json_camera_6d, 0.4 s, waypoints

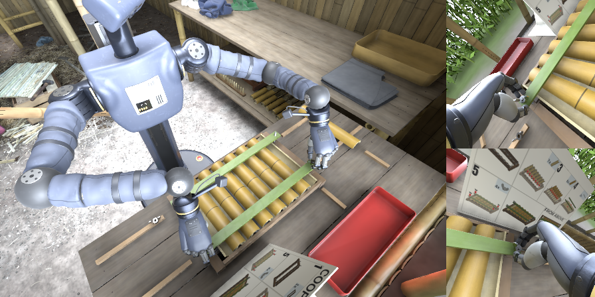R -49 274 658, 7 62 78, 30 74 -60, 17, tips 16 32 122, 23 64 124, 6 64 124, -10 40 65, -21 39 59. L 313 43 808, 7 61 79, -21 -76 61, 24, tips 15 -27 124, 23 -66 125, 6 -67 125, -10 -40 65, -21 -39 60. Base. Camera 1552, -7 -62 -79
{"right": {"position": [-0.049, 0.274, 0.658], "rotation": [0.950, -0.278, 0.139, 0.304, 0.736, -0.605], "gripper": 0.017, "thumb": [0.016, 0.032, 0.122], "index": [0.023, 0.064, 0.124], "middle": [0.006, 0.064, 0.124], "ring": [-0.010, 0.040, 0.065], "little": [-0.021, 0.039, 0.059]}, "left": {"position": [0.313, 0.043, 0.808], "rotation": [-0.975, 0.209, -0.074, -0.210, -0.762, 0.613], "gripper": 0.024, "thumb": [0.015, -0.027, 0.124], "index": [0.023, -0.066, 0.125], "middle": [0.006, -0.067, 0.125], "ring": [-0.010, -0.040, 0.065], "little": [-0.021, -0.039, 0.060]}, "base": [0.000, 0.000, 0.000]}

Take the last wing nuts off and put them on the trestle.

{"right": {"position": [-0.049, 0.274, 0.658], "rotation": [0.950, -0.278, 0.139, 0.304, 0.736, -0.605], "gripper": 0.025, "thumb": [0.015, 0.028, 0.124], "index": [0.024, 0.066, 0.125], "middle": [0.006, 0.066, 0.125], "ring": [-0.010, 0.040, 0.067], "little": [-0.021, 0.039, 0.059]}, "left": {"position": [0.313, 0.043, 0.808], "rotation": [-0.975, 0.209, -0.075, -0.210, -0.762, 0.613], "gripper": 0.024, "thumb": [0.015, -0.028, 0.124], "index": [0.023, -0.065, 0.125], "middle": [0.006, -0.065, 0.125], "ring": [-0.010, -0.040, 0.066], "little": [-0.021, -0.039, 0.060]}, "base": [0.000, 0.000, 0.000]}
